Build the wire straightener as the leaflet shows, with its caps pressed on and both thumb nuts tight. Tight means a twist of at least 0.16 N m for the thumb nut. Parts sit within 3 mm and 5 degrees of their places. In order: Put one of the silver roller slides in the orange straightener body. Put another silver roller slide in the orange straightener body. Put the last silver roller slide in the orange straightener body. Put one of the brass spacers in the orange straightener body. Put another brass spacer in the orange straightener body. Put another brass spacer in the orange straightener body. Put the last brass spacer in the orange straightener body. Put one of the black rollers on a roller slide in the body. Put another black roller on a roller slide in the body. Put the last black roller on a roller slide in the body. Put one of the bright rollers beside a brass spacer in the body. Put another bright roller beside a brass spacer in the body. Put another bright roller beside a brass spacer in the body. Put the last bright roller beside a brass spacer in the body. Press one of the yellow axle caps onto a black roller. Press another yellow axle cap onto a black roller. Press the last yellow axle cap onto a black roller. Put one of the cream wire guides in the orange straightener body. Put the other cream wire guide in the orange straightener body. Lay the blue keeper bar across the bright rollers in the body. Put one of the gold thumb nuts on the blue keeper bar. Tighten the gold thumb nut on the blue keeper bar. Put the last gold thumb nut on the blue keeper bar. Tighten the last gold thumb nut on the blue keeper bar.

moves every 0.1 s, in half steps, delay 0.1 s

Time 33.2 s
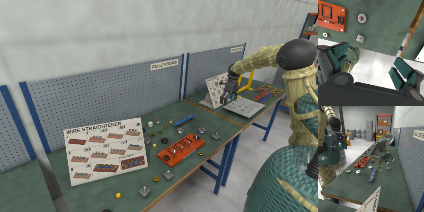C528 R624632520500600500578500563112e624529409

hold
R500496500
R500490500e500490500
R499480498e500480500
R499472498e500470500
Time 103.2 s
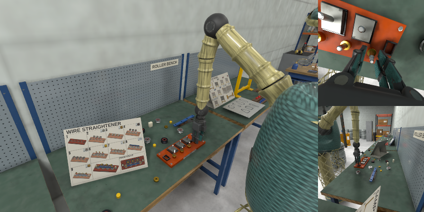C528 R569685486500600500575500567033e570509481

R466422504
R438444509499500498536
R417478513e507494500
R406506516e480522509
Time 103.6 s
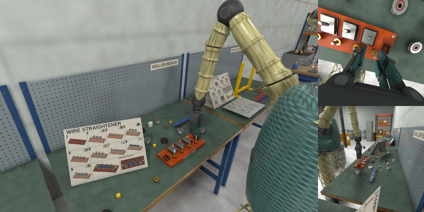C528 R560670487500600500574500567033e582495476

R404522515e465536512
R405524514
R405522514
R405522514
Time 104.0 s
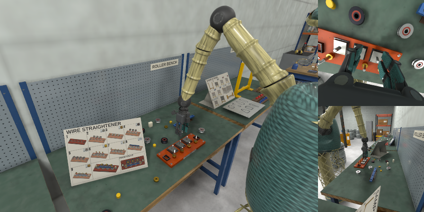C528 R540674490501600500575499567066e575501478

R405524514
R407526513
R420528511
R439532510
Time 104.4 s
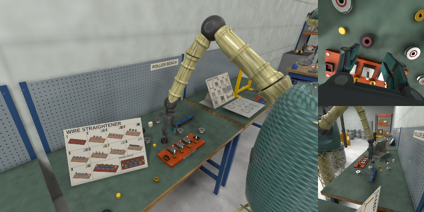C528 R519680494501600500575499567069e566511479

R467530505
R491524501
R502514499
R502504499
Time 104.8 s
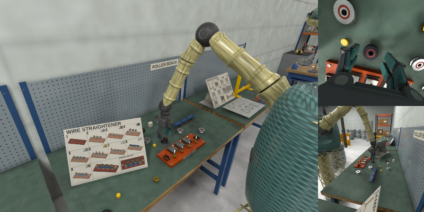C528 R513686495501600500575500567069e560519480

hold
hold
hold
R500514500
R500530500
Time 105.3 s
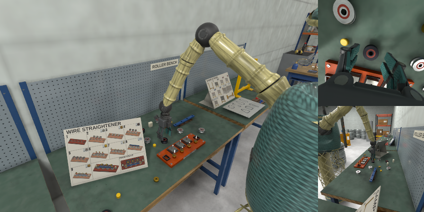C528 R513686495500600500575500567069e560519480

R499538498
R499536498e487528509
R502526499
R502516499
